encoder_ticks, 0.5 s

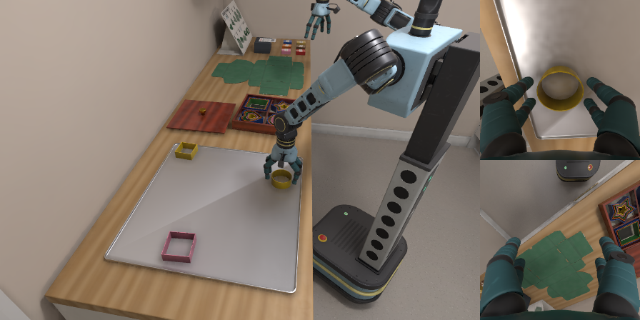R joints 96 30 -68 73 -92 115 134, 540 -179 1161, 0 0 -100, 0 100 0, 112, tips 19 -66 131, 19 66 131, -19 66 131, -19 -66 131. L joints 29 128 -79 131 -89 38 37, 195 478 888, 0 0 -100, 87 49 0, 77, tips 19 47 131, 19 -46 131, -19 -47 131, -19 47 131. Torso joints 731. Base. Camera -263 1132 1589, 56 -55 -63, -70 -71 0
3139,2388,1270,2878,997,3356,3567,112,19,-66,131,19,66,131,-19,66,131,-19,-66,131,2382,3501,1151,3542,1038,2477,2463,77,19,47,131,19,-46,131,-19,-47,131,-19,47,131,731,0,0,2048

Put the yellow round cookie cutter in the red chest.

3139,2388,1270,2878,997,3356,3568,112,19,-66,131,19,66,131,-19,66,131,-19,-66,131,2377,3491,1148,3538,1026,2472,2473,66,19,39,131,19,-41,131,-19,-42,131,-19,42,131,731,0,0,2048
